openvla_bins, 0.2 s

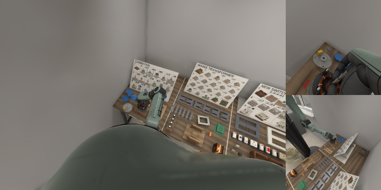R -6 83 1039, -5 61 79, -88 -40 25, 6, tips 22 37 128, 24 72 131, 8 52 80, -13 49 72. Base. Head -17 57. Camera 1001, 0 -54 -84

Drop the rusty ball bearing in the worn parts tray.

128 125 123 128 128 128 0 128 128 128 128 128 128 128 128 127 128 128 127 128 128 128 128 128
